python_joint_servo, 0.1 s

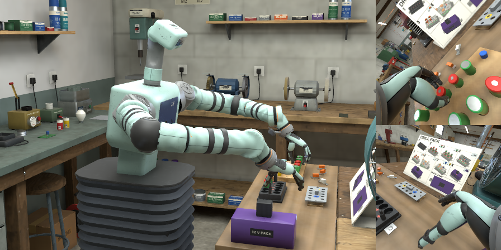R joints 64 77 -60 100 -95 43 -159, 559 -234 98, -9 50 -86, 99 17 0, 81, tips 13 -10 103, 18 89 104, 3 90 105. L joints 56 66 -50 108 71 -79 79, 556 256 46, 0 0 -100, -100 1 0, 29, tips 13 -20 104, 18 -61 105, 4 -62 105. Torso joints 230. Base. Camera 727 -1658 542, -31 93 -18, 95 31 0
right.servo_j([1.117, 1.352, -1.041, 1.741, -1.653, 0.744, -2.770])
right.gripper.move(0.081)
right.move_thumb(0.013, -0.010, 0.103)
right.move_index(0.018, 0.089, 0.104)
right.move_middle(0.003, 0.090, 0.105)
left.servo_j([0.984, 1.157, -0.870, 1.880, 1.232, -1.387, 1.373])
left.gripper.move(0.029)
left.move_thumb(0.013, -0.020, 0.104)
left.move_index(0.018, -0.061, 0.105)
left.move_middle(0.004, -0.062, 0.105)
torso.move(0.230)
base.move(0.000, 0.000, 0.000)

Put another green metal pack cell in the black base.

left.gripper.move(0.023)
left.move_thumb(0.013, -0.022, 0.104)
left.move_index(0.018, -0.057, 0.105)
left.move_middle(0.004, -0.059, 0.105)
